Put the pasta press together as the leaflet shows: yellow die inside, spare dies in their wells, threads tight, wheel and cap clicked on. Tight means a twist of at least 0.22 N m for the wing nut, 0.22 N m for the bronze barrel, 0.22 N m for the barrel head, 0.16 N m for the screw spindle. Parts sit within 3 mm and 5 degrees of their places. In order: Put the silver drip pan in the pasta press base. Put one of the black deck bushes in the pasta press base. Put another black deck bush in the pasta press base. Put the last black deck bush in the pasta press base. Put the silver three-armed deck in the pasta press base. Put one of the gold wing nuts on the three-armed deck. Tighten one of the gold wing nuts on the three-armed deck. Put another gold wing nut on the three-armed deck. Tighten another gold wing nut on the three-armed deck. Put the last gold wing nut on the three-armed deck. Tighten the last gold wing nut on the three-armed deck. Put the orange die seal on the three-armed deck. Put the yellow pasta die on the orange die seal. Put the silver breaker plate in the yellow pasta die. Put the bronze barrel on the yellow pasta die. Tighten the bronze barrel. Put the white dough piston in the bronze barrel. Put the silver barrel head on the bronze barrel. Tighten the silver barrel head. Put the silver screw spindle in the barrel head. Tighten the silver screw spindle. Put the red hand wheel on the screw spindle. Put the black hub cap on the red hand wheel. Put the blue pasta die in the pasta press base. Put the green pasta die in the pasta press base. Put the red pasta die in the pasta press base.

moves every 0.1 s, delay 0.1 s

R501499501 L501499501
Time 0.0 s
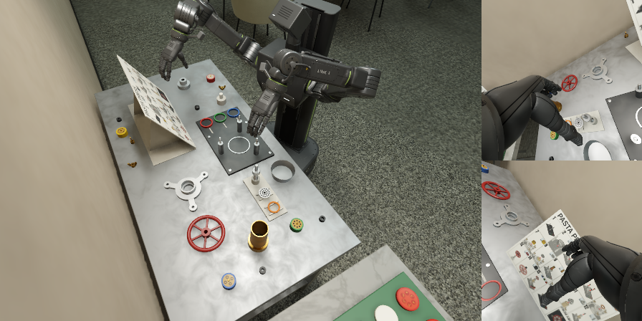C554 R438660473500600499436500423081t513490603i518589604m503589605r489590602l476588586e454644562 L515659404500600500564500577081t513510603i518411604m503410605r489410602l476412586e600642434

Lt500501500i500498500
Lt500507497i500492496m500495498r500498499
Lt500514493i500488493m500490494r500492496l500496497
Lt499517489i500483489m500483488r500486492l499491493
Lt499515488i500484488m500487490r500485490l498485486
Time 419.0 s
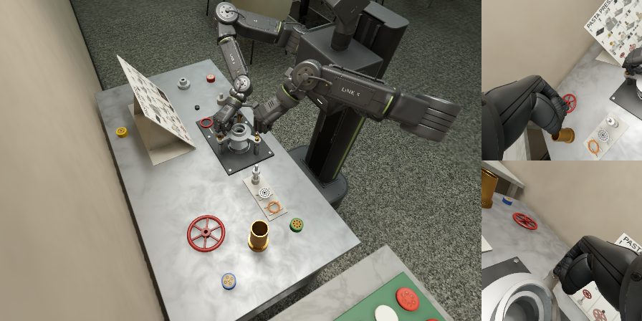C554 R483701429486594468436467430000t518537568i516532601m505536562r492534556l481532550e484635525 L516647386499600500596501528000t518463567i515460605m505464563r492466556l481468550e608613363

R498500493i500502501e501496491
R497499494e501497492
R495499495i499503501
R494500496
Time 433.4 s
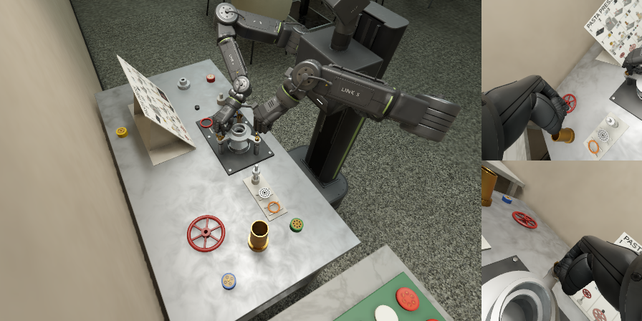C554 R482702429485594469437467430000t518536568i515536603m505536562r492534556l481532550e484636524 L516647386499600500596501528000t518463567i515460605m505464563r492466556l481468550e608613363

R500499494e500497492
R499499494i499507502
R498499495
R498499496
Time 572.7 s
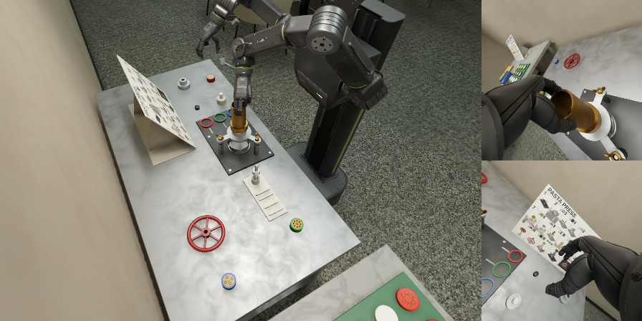C554 R468658503500600499412500452059t512504605i520575606m505575606r492534555l482533550e509636584 L498675439500600499507501600048t512490605i520430605m505431606r491464547l482465543e558597429

hold
L502500499
hold
L501499500
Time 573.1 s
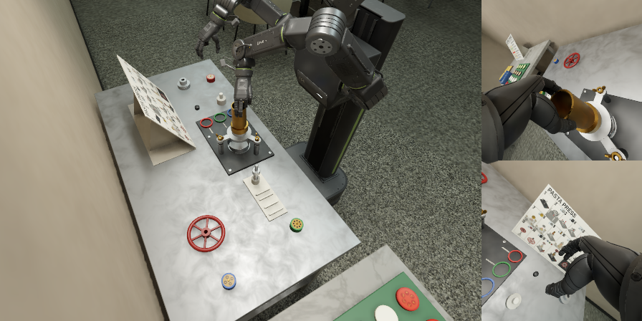C554 R468658503500600499412500452059t512504605i520575606m505575606r492534555l482533550e509635584 L498676439500600499507501600048t512490605i520430605m505431606r491464547l482465543e558597428

L501499500
L502500500
L502500500t502459486
L502500500
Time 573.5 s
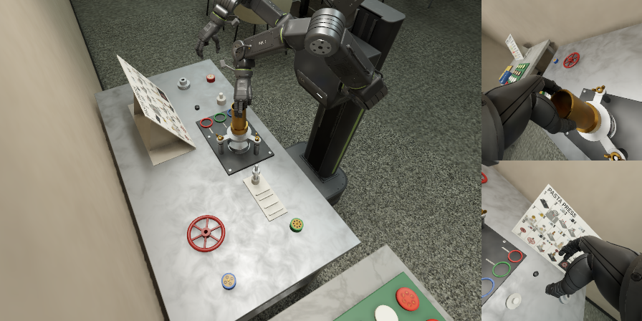C554 R468658503500600499412500452059t512504605i520575606m505575606r492534555l482533550e509635584 L498677439500600499507501600048t512490605i520430605m505431606r491464547l482465543e557598428

L502500500
L501500500
L501501500e496504496
hold
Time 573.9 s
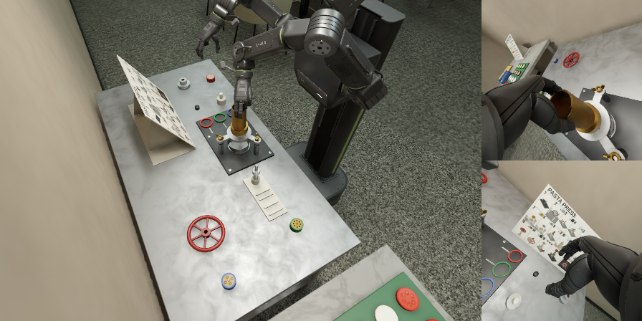C554 R468658503500600499412500452059t512504605i520575606m505575606r492534555l482533550e509635584 L498678439500600499507501600048t510490604i520430605m505430606r491464547l482465543e557598428

L502501500
L502500500
L502501500
L502497500
Lt506459486
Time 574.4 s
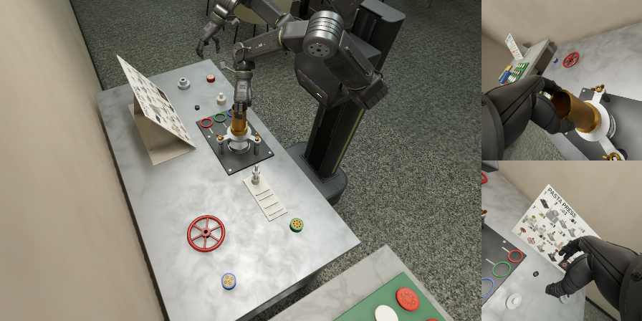C554 R468658503500600499412500452059t512504605i520575606m505575606r492534555l482533550e509635584 L498678439500600499507501600048t510490604i520430605m505430606r491464547l482465543e556599427

hold
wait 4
L502497500500503500500
L502498500500507500500
L502498500500514501500
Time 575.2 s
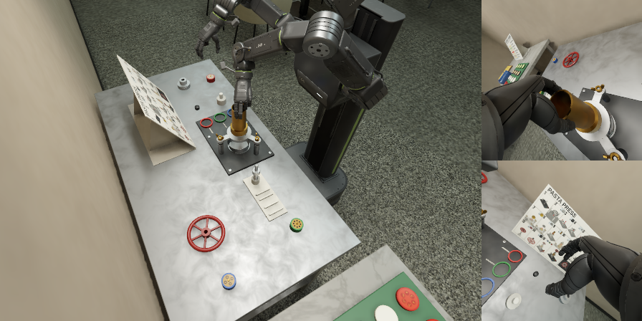C554 R468658503500600499412500452059t512504605i520575606m505575606r492534555l482533550e509635584 L498678439500600499507501600048t511490604i520430605m505430606r491464547l482465543e556599427

L502498500500520501500
L502498500500524501500
L502497500500525500500
L502498500500526500500
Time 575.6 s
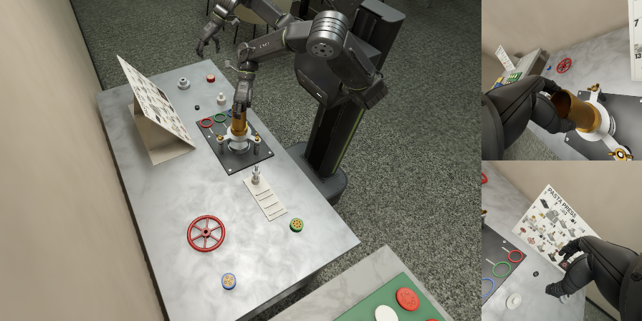C554 R468658503500600499412500452059t512504605i520575606m505575606r492534555l482533550e509635584 L498678439500600499525501597048t512490604i519430605m505430606r491464547l482465543e559597424

L502498501500526500500
L502497501500526500500
L502497501500526500500
L502498501500526500500
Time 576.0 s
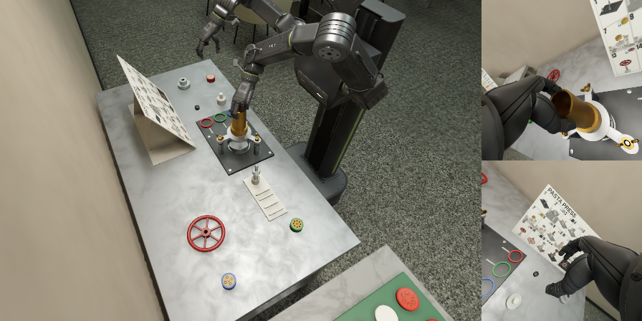C554 R468658502500600499412500452059t512504605i520575606m505575606r492534555l482533550e509635584 L498678439500600499551501586048t512490604i519429605m505430606r491464547l482465543e562596418

L502498501500526500500
L502498501500526501500
L502497501500526501500
L502497501500526501500
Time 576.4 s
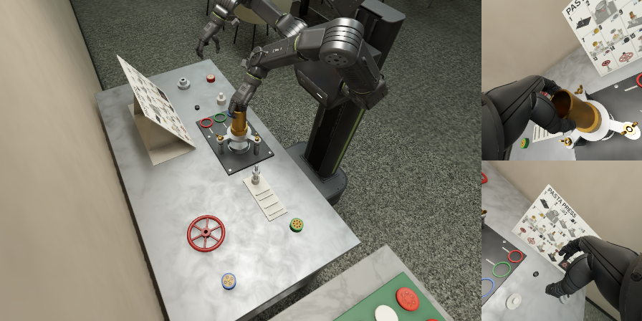C554 R468658502500600499412500452059t512504605i520575606m505575606r492534555l482533550e509636584 L498678439499600499576501565048t512490604i519429605m505430606r491464547l482465543e566596410

L502498501501526500500
L502498501501526500500
L502498501500526500500
L502498501500527500500
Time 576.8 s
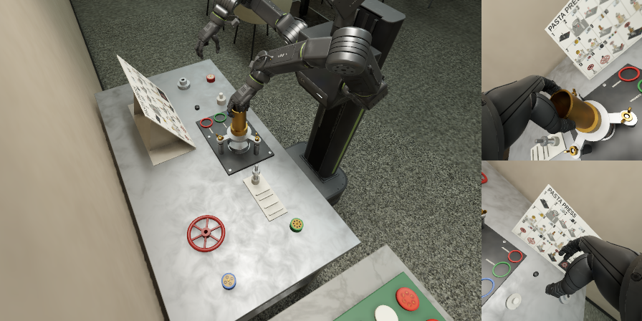C554 R468658502500600499412500452059t512504605i520575606m505575606r492534555l482533550e509636584 L498678439499600499589501545048t511490604i519429605m505430606r491464547l482465543e568598404

L502498501500527500500
L502498501500527500500
L502498501501526501500
L503498501501526501500
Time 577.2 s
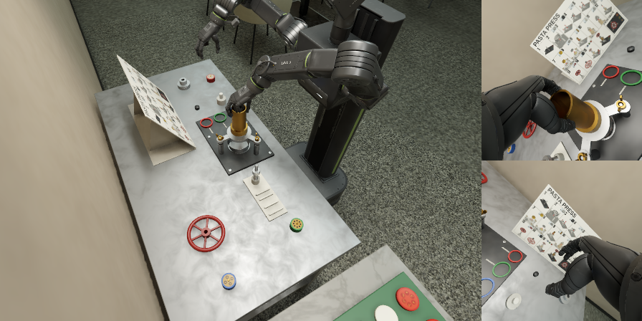C554 R468658502500600499412500452059t512504605i520575606m505575606r492534555l482533550e509636584 L498678439499600499598501517048t511490604i519429605m504430606r491464547l482465543e571601396

L503498501501526501500
L503498501500526500500
L502498501500526500500
L502498501500526500500
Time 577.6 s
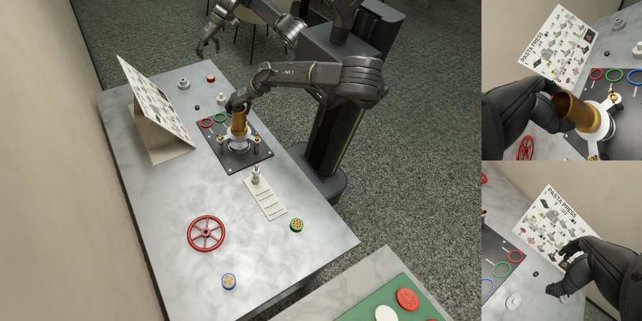C554 R467658502500600499412500452059t512504605i520575606m505575606r492534555l482533550e509636584 L498679439498600500599502489048t510490604i519429605m504430606r491464547l482465543e573605388

L503498501500526500500
L503498501501526500500
L503498501501526500500
L503498501501526500500
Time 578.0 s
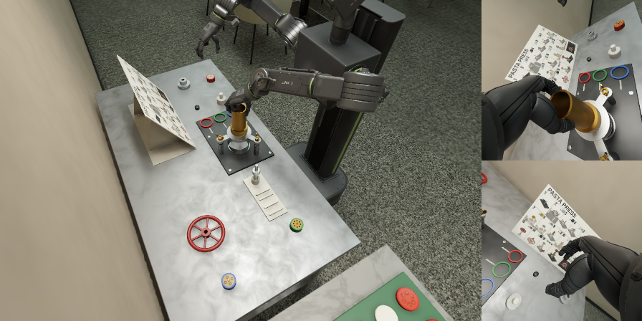C554 R467658502500600499412500452059t512504605i520575606m505575606r492534555l482533550e509636584 L498679439499600500592501462048t510490604i519429605m504430606r491464547l482465543e574611382

L503498501500526500500
L503498501500527500500
L503498501500527500500
L503498501501527500500
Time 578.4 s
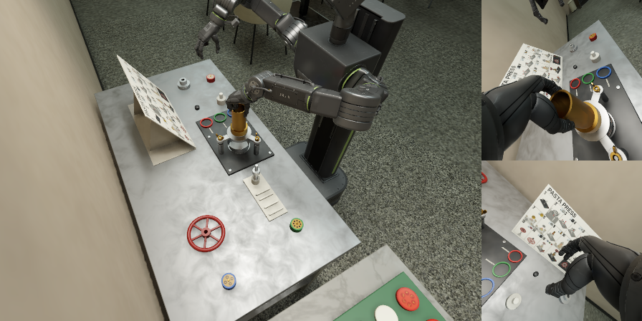C554 R468658503500600499412500452059t512504605i520575606m505575606r492534555l482533550e509636584 L498679439498600500578501437048t510490604i519429605m504430606r491464547l482465543e573620377

L503499501501526500500
L503498501501526500500
L503498501501526500500
L503498501501527500500
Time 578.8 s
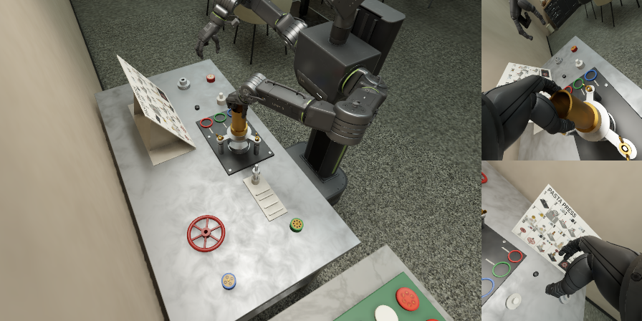C554 R468658503500600499412500452059t512504605i520575606m505575606r492534555l482533550e509636584 L498679439498600500557501418048t510490604i519429605m504430606r491464547l482465543e570629374

L503499501500527500500
L503499501500527500500
L503498501500526499500
L503498501501526499500
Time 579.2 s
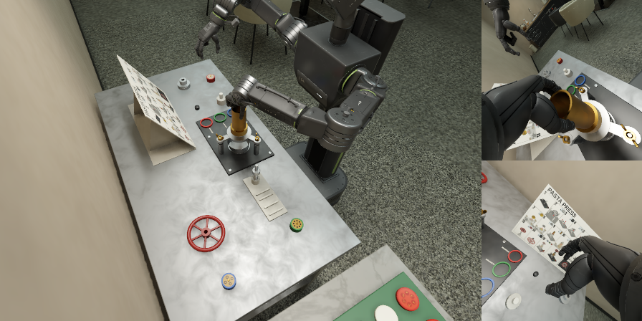C554 R468658503500600499412500452059t512504605i520575606m505575606r492534555l482533550e509636584 L498679439498600501528501404048t510490604i519430605m504430606r491464547l482465543e565637376

L503498501501526499500
L503498501500523500500t507459486m501522493
L503498501500519500500
L503498501500512500500
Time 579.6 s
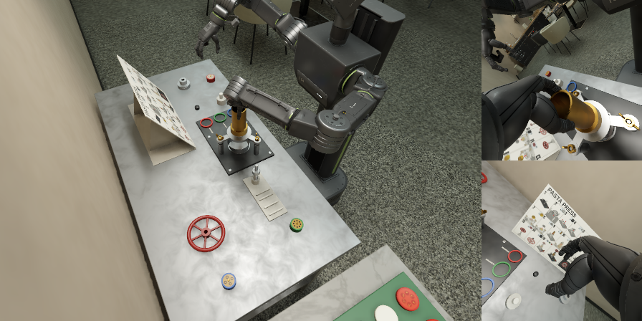C554 R467658503500600499412500452059t512504605i520575606m505575606r492534555l482533550e509636584 L498679439499600501505502400048t510490604i519430605m505430606r491464547l482465543e561640378

hold
hold
hold
L504498500500501499500
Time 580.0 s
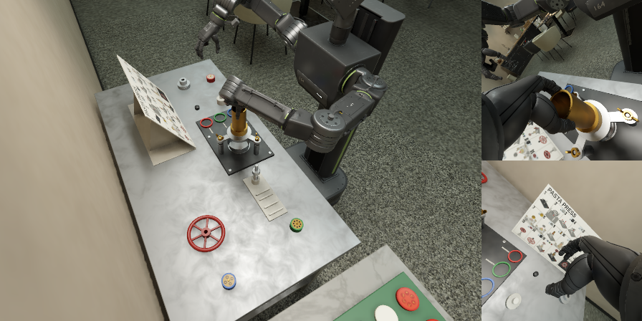C554 R468658503500600499412500452059t512504605i520575606m505575606r492534555l482533550e509636584 L498679439498600501494501400048t511490604i519430605m506430606r491464547l482465543e559641379

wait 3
L502497500500500500500
hold
Lt508459486
hold
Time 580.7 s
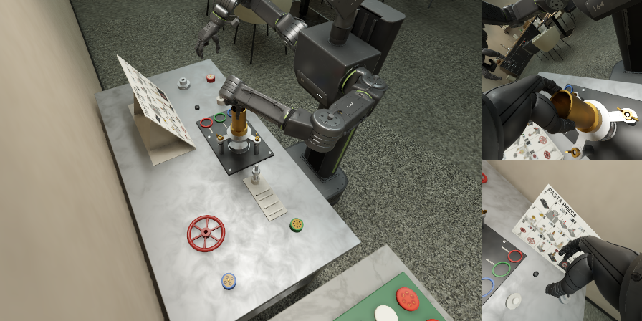C554 R468658503500600499412500452059t512504605i520575606m505575606r492534555l482533550e509636584 L497679439498600501494501400048t511490604i520430605m506430606r491464547l482465543e559641380

L502497500500500500500
hold
hold
hold
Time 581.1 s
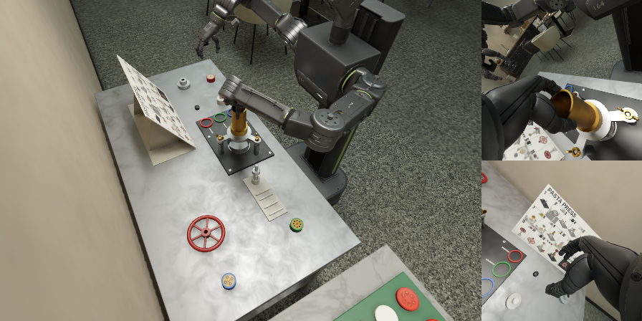C554 R468658503500600499412500452059t512504605i520575606m505575606r492534555l482533550e509636584 L497679439498600501494501400048t513490605i520430605m506430606r491464547l482465543e559641380

L503499500t504468492i498518498m499516496
Lt501489499i499506500m500506499
Lt500501500i500499500m500499500
Lt500501500i500499500m501499500
Lt500501500i500498500m501498500
Lt501501500i500498500m501498500
Lt501505499i500495500m500495500r500501501l500500501
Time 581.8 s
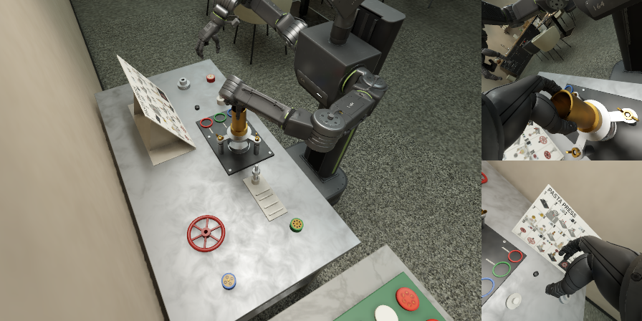C554 R468658503500600499412500452059t512504605i520575606m505575606r492534555l482533550e509636584 L498678439498600501494501400054t512493605i520427605m506428606r491464547l482465543e559641380

Lt501511499i500490500m500490500
Lt500511500i500488500m499489500r500502505l501502504
Lt500507500i500493499m499493499r500501503l501503504
L501500499t500501500i500500499m499499499r500499504l501502505
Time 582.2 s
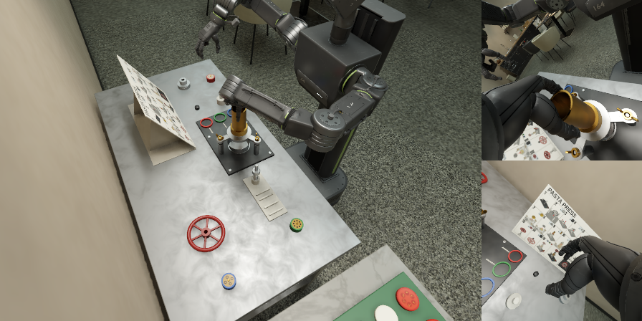C554 R468658503500600499412500452059t512504605i520575606m505575606r492534555l482533550e509636584 L498678439498600501494501400075t513504604i520415605m506417606r491466550l482466545e558641380

Lt500499500i500503500r500500504
Li500503500m500502500r500501504
L504500500l500500501
L506500501501499499500i500501500l500500501e504496498
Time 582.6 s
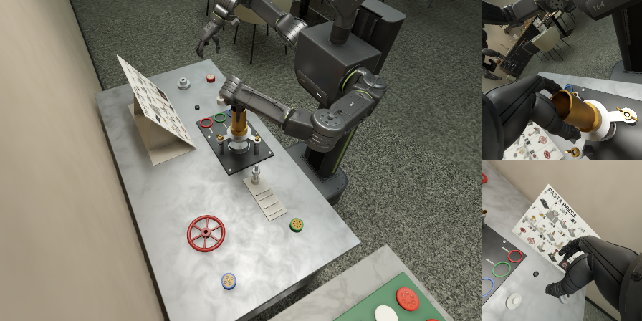C554 R468658503500600499412500452059t512504605i520575606m505575606r492534555l482533550e509636584 L497679439498600501494501400073t513504604i520418605m505418605r491466555l482467549e558642380

L507500501501491499500e509493494
L505500500501479499500e515490490
L503499500500463500500e523485485
L501500500500450500500e529477485
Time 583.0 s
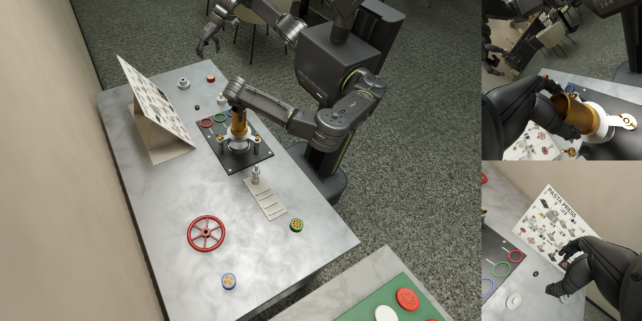C554 R468658503500600499412500452059t512504605i520575606m505575606r492534555l482533550e509636584 L499679439499600501506502400073t513504604i520419605m505418605r491467555l482467550e561640378

L501498500501442500500e531465489
L501498500502438500500e529454498
L502498500502437500500e524443510
L503498500502437501500e517436524
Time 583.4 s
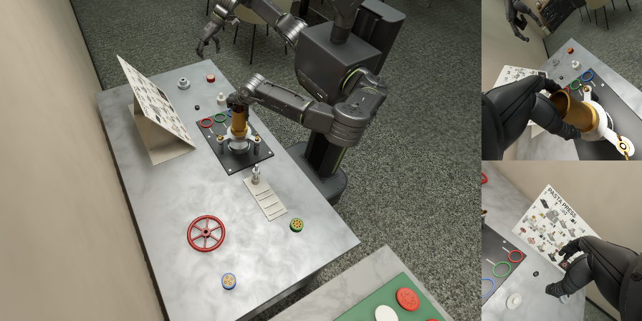C554 R468658503500600499412500452059t512504605i520575606m505575606r492534555l482533550e509635584 L499679439500600500570500428073t513504604i520419605m505419605r491467555l482467550e571626375

L503498501501437501500
L502498501501437501500
L501499500501436501500
L500499499500436501500e482465548
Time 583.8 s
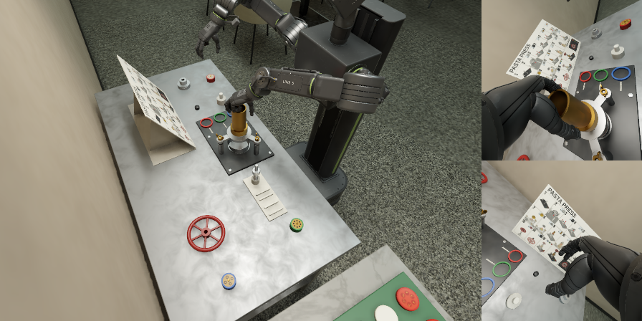C554 R468658503500600499412500452059t512504605i520575606m505575606r492534555l482533550e509635584 L499679439500600502599500489073t513504604i520419605m505419605r491467555l482467550e573608386

L500498499500435501500e477472551
L500498499499435501500e473482550
L501498500499435500500e470490550
L502499500499436499500e472490556
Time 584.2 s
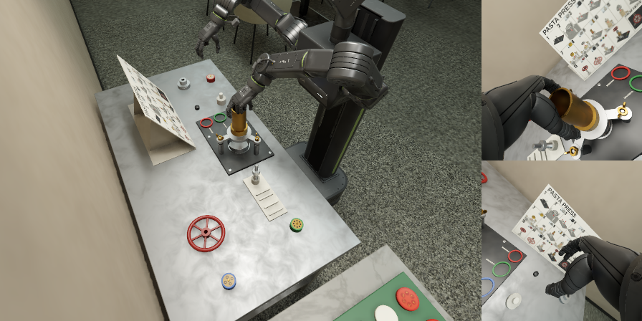C554 R468658503500600499412500452059t512504605i520575606m505575606r492534555l482533550e509635584 L499679439499600502583500556073t513504604i520419605m505419605r491467555l482467550e566601401

L501499500499436499500e474492559
L501499500499438499500e474499552
L501499501499445500500e478502546
L502499501499457500500e485501541
